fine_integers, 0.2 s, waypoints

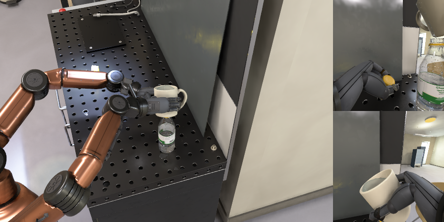R 680 134 276, 55 57 -61, 81 -54 22, 73, tips 12 -11 102, 17 77 107, 3 73 106, -11 75 103. L 690 247 111, 28 -78 -55, -95 -14 -29, 8, tips 14 -22 103, 14 -46 104, 5 -39 51, -8 -37 46. Camera 398 -735 1260, 20 63 -75, 95 -31 0
68010,13408,27616,-22555,-13686,-12469,7347,1209,-1085,10245,1702,7708,10694,254,7336,10643,-1133,7485,10324,69020,24686,11086,17334,-17538,12002,806,1357,-2204,10309,1424,-4624,10426,502,-3916,5116,-828,-3675,4639

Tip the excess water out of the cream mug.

67859,13395,27754,-22614,-13769,-12437,5855,1150,585,10540,1737,6631,10791,350,5736,10341,-1027,6985,10324,69003,24670,11123,17333,-17542,12006,18,1443,-5003,9110,1720,-2832,9539,504,-3844,5221,-827,-3682,4642
